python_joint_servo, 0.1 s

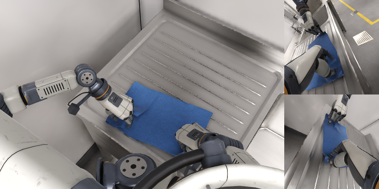R joints 66 124 -109 131 111 -22 -54, 212 -337 20, -1 -1 -100, 85 53 -1, 0, tips 15 38 125, 17 51 126, 6 45 63, -10 43 56, -22 42 50. L joints 70 2 -89 73 103 -64 -61, 340 -146 15, 0 -1 -100, 56 83 -1, 21, tips 15 -22 124, 16 -72 125, 6 -44 74, -10 -40 66, -22 -39 60. Torso joints 626. Camera -58 -207 846, 51 -2 -86, -13 -99 -5
right.servo_j([1.146, 2.170, -1.900, 2.279, 1.933, -0.377, -0.942])
right.gripper.move(0.000)
right.move_thumb(0.015, 0.038, 0.125)
right.move_index(0.017, 0.051, 0.126)
right.move_middle(0.006, 0.045, 0.063)
right.move_ring(-0.010, 0.043, 0.056)
right.move_little(-0.022, 0.042, 0.050)
left.servo_j([1.224, 0.028, -1.553, 1.276, 1.799, -1.111, -1.071])
left.gripper.move(0.021)
left.move_thumb(0.015, -0.022, 0.124)
left.move_index(0.016, -0.072, 0.125)
left.move_middle(0.006, -0.044, 0.074)
left.move_ring(-0.010, -0.040, 0.066)
left.move_little(-0.022, -0.039, 0.060)
torso.move(0.626)

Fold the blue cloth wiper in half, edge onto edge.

right.move_thumb(0.016, 0.052, 0.120)
right.move_index(0.019, 0.037, 0.120)
right.move_little(-0.021, 0.041, 0.051)
left.servo_j([1.224, 0.028, -1.551, 1.276, 1.797, -1.113, -1.068])
left.move_ring(-0.010, -0.040, 0.065)
